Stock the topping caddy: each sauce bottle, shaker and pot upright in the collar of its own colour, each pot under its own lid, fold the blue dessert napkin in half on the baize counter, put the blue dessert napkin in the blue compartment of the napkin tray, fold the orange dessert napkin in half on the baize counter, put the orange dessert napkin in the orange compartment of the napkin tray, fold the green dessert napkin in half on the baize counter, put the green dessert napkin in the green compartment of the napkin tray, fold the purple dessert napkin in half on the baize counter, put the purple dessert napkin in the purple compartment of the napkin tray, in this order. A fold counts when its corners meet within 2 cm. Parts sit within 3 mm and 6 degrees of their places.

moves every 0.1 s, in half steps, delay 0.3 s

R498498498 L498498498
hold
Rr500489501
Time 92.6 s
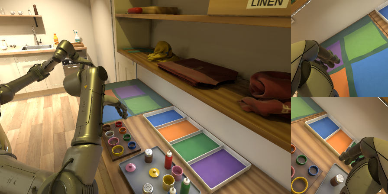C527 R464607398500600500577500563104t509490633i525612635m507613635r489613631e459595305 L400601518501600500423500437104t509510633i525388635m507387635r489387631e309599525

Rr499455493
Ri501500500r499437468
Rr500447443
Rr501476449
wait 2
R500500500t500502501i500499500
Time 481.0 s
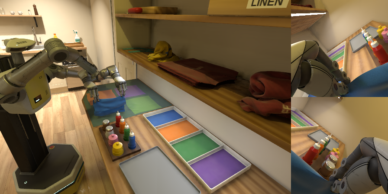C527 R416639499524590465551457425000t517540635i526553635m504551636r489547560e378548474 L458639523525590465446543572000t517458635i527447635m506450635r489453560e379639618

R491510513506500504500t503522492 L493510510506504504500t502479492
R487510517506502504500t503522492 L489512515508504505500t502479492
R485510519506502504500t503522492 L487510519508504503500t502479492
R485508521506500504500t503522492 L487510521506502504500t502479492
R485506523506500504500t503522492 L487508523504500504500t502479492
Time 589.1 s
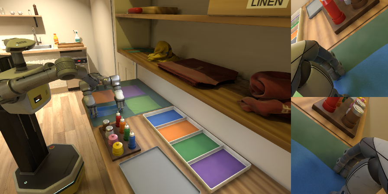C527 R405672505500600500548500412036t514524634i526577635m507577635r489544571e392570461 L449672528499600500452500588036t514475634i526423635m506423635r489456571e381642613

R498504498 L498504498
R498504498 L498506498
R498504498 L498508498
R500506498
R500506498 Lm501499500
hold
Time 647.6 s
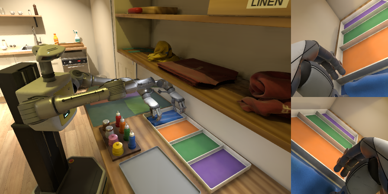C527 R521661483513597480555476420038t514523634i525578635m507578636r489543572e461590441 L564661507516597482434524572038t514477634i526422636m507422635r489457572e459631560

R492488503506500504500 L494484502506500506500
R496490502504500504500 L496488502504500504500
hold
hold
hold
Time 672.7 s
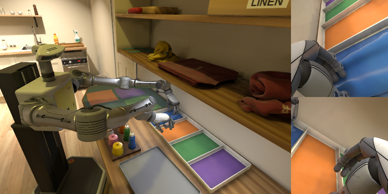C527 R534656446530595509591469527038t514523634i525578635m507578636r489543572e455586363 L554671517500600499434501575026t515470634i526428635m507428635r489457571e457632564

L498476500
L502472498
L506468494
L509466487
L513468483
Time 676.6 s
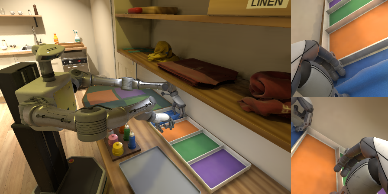C527 R534656446530595509591469527038t514523634i525578635m507578636r489543572e455586363 L563671508499600499432500574035t514475634i526423635m507423635r489457571e464627549

L496502500
L496504500
L496502500
L496504500
hold
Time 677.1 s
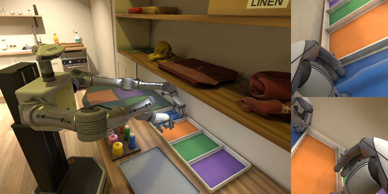C527 R534656446530595509591469527038t514523634i525578635m507578636r489543572e455586363 L563671508499600499432500574035t514475634i526423635m507423635r489457571e463628548

hold
Lt500501500
hold
hold
hold
hold
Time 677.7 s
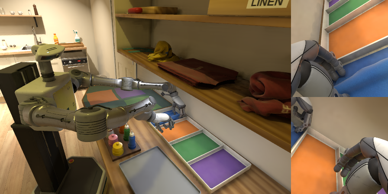C527 R534656446530595509591469527038t514523634i525578635m507578636r489543572e455586363 L563672508500600499432500574035t514475634i526423635m507424635r489457571e464628548

L496504500
hold
hold
Lm500499501
hold
hold
L496504500500500502500
hold
hold
L496504500
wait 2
L494504502t500497500i500503500m500503500
L493504508t501494500i500507500m500507500
L491504513t502490500i500510500m500510500
L491504515t501494500i500505500m500504500
L493504514i500505500m500504500
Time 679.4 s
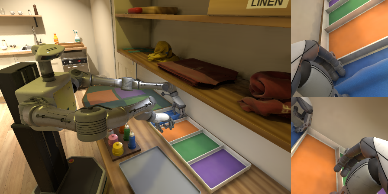C527 R534656446530595509591469527038t514523634i525578635m507578636r489543572e455586363 L563672508499600499432500574033t514474634i526425635m507425635r489457571e464628548

L495504514t500498500
L495504510t499500500i499502500m500501500
Lt500493498i499505498m500504498r500499498
Lt501487496i499508497m500507497r500500497
Lt501486495i499508497m500507497r500500497
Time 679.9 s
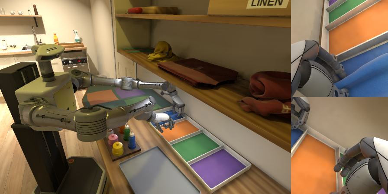C527 R534656446530595509591469527038t514523634i525578635m507578636r489543572e455586363 L562672511499600499432500574015t516465634i526434636m507434635r489457571e463628551

L496504500t500490497i499505499r500500497
Lt500493498r500500497
L496502500t500494498m499502500r500500497
Lt499496499i500503499r500499497
Lt499499500i500502500m500500501r500499497
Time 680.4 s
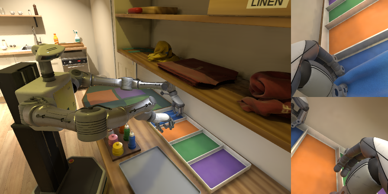C527 R534656446530595509591469527038t514523634i525578635m507578636r489543572e455586363 L562672512499600499432500574002t517457631i525439634m507439632r489456567e463628551

Lt499501501i500501500r500499497
Lt499502501m500499501r500499498
Lt499503501i500500501m500499501r500499500
Lt499503501i500499501r500500502
Lt499503501r500501503
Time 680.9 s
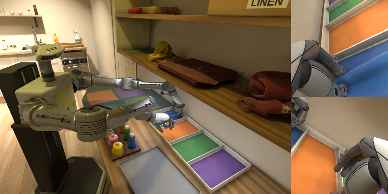C527 R534656446530595509591469527038t514523634i525578635m507578636r489543572e455586363 L562672512499600499432500574002t517458632i525440634m507439633r489455562e463628551

Lr500501504
Lt499503501
Lt500499500i500501500m500501500r500500503
Lt501489497i499505498m500506498r500500501
Lt502479491i498511495m499511495r500500498
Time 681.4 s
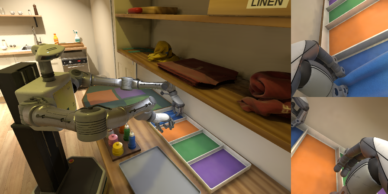C527 R534656446530595509591469527038t514523634i525578635m507578636r489543572e455586363 L562672511499600499432500574004t517460633i525440635m506439634r489456566e463628551

Lt503475489i498513495m499512494
L498502500t502476489i498513495r500500497
Lt502476489m500510495r500499497
Lt502476489m500511495
Lt502475489i497513495r500499497
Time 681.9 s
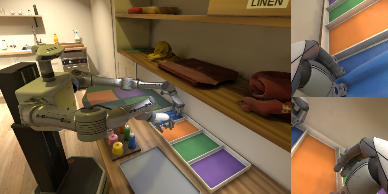C527 R534656446530595509591469527038t514523634i525578635m507578636r489543572e455586363 L562672512499600499432500574000t518456632i525441634m506443633r489456565e463628551

L494502500t502475489
Lt503475488i497514494r500499498
Lt503474488m499512494
Lt503474488
Lt503474488
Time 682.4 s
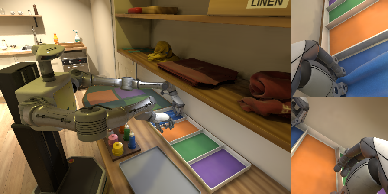C527 R534656446530595509591469527038t514523634i525578635m507578636r489543572e455586363 L562672512499600499432500574000t518456633i526441635m507443634r489454561e463628551

Lt503474488
Lt503474488
Lt503474488
Lt503474488
Lt503474488
Lt503474488i495515494
L496502498t502477490i496513495m500511495
L496500498t502480492i496512496m500509496
L496498500t502481493i497511496m500508496
Lt502482493
L498498500t501483493i498511496m499508496
Lt501484494
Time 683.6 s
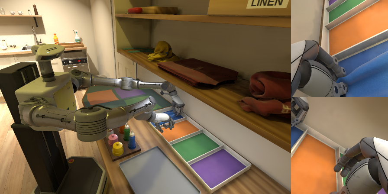C527 R534656446530595509591469527038t514523634i525578635m507578636r489543572e455586363 L562672512499600499432499574000t518456633i525441636m507444634r489454560e462628551

Lt501484494
Lt501484494i498510496m500507497
Lt501484494
Lt501485494
Lt501485494
Lt501485494
Lt501485495i497508497m499506497
Lt500493497i498503498m500501498r500501503
Lt499504500i499494500m500492500r500503507
Lt498511501i500490500m500488501r500502507
Lt498512501i500490500m500488501r500501506
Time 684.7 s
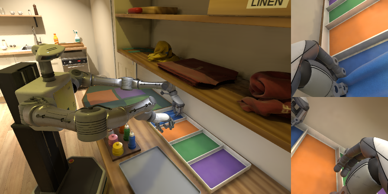C527 R534656446530595509591469527038t514523634i525578635m507578636r489543572e455586363 L562672512499600499432499574000t517457634i526442636m506443635r489454561e463628551

Lm500494501r500500505
Lt499505500i500498500
hold
hold
hold
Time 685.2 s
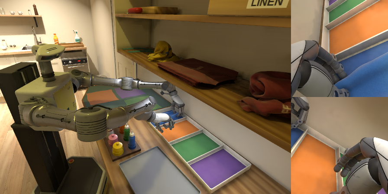C527 R534656446530595509591469527038t514523634i525578635m507578636r489543572e455586363 L562672512499600499432499574021t516468634i525431635m507431635r489456571e463628551

Lt500499500m500501499
L496496500t500494499i500503499m500503499r500500499
L496494498t501490498i500505499m500505498r500500497
L496490498t501489497m500505498
L496486498t500494498m500503499r500500497
L496482500t499500500r500500497
L496478500t499504501i500499500m500499501r500500497
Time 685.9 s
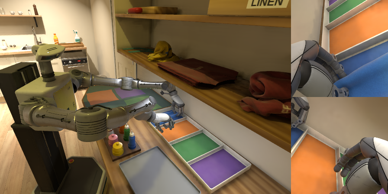C527 R534656446530595509591469527038t514523634i525578635m507578636r489543572e455586363 L562671511498600499432499574008t517460632i525435634m507435634r489456569e463628551

L496474500r500500497
L496470500t499504501r500499498
L496468500t499503501i500499501m500499501r500499500
L498468500t499505502i500497501m500496501r500500505
L498474500i500497501r500501506
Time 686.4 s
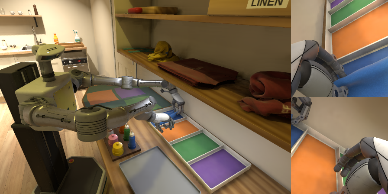C527 R534656446530595509591469527038t514523634i525578635m507578636r489543572e455586363 L562666511499600499432499574011t517462633i525435634m507435634r489456565e463625552

L498482498r500501505
Lt500501500
Lr500500501
L496498500
hold
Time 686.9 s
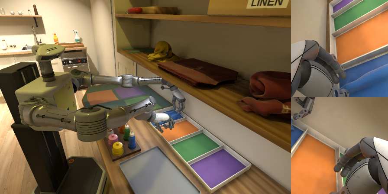C527 R534656446530595509591469527038t514523634i525578635m507578636r489543572e455586363 L562660511499600499432499574019t516467634i525432636m507431635r489457571e464623552

Lt500502500i500497500m500498500
L498500502t499505500i500494500m500494500
L500504502500502498500t499507500i500492500m500492500
L502506500500504498500t499506500
L504508500502506498500
L504508500502506500500
L500508500500504500500
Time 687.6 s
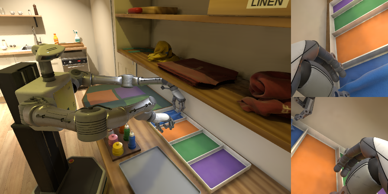C527 R534656446530595509591469527038t514523634i525578635m507578636r489543572e455586363 L563661512499600499433500574032t515473634i525425636m507425635r489456571e464623551

L500508500500504498500
L500508502500504498500
L498510500
L498510500500502500500
L498510500
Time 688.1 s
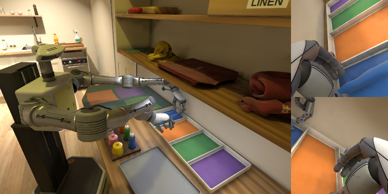C527 R534656446530595509591469527038t514523634i525578635m507578636r489543572e455586363 L564664512500600500436500577035t514475634i525423636m507423635r489456571e465622548

L496508498
L494510498
L496510500
L496510500
L496508498
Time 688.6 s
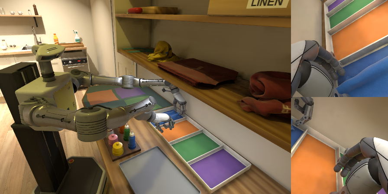C527 R534656446530595509591469527038t514523634i525578635m507578636r489543572e455586363 L565667512500600500437500578035t514475634i525423636m507423635r489456571e465623546

L496508500
L496506500
L496504500
hold
hold
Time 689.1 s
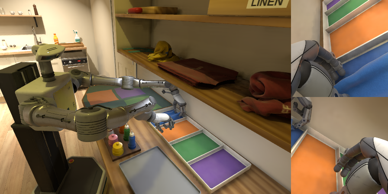C527 R534656446530595509591469527038t514523634i525578635m507578636r489543572e455586363 L565670512500600500437500578035t514475634i525423636m507423635r489456571e465624546

hold
Lt501496500i500503500m500503500
Lt501494500i500506500m500505500
Lt501494500
Lt501495500i500506500m500505500
Lt501496500i500506500m500505500
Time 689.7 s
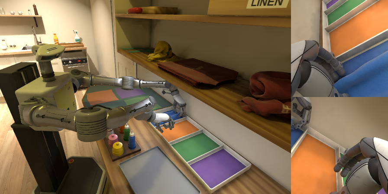C527 R534656446530595509591469527038t514523634i525578635m507578636r489543572e455586363 L565671512500600500437500578030t515472634i525426636m507426635r489456571e465624545

Lt501496500i500506500m500505500
Lt501496500i500506500m500505500
Lt501496500i500506500m500505500
L494498498t501496500i500506500m500505500
Lt501496500i500506500m500505500
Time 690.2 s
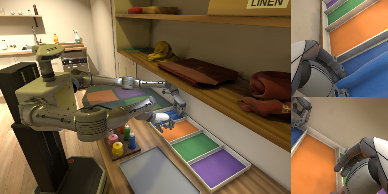C527 R534656446530595509591469527038t514523634i525578635m507578636r489543572e455586363 L565671512500600500437500578014t516465634i525435636m507433635r489456571e465624545

Lt501496500i500507499m500505500
Lt501496500i500507499m500505500
Lt501496500i500506499m500505500
Lt501495500m500505500
Lt501493500i499504499m500506500
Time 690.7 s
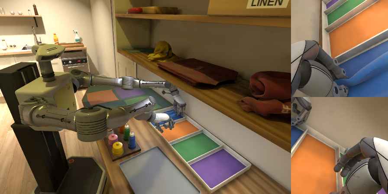C527 R534656446530595509591469527038t514523634i525578635m507578636r489543572e455586363 L565671512500600500437500578001t517460635i526444636m507441635r489456571e465625546

Lt501497499m500506499
Lt501490497i498506498m500505497
Lt502485495i498508497m499507496r500500497
Lt502481494i497509497m499507496
Lt502481494r500500497
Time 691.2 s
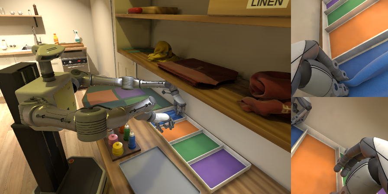C527 R534656446530595509591469527038t514523634i525578635m507578636r489543572e455586363 L565671512500600500437500578000t516462636i526446636m507445636r489456571e465624546

Lt502482495r500500497
Lt502482494r500500497
Lt502482494r500500497
Lt502482494r500499497
L496494500t502482494r500499497
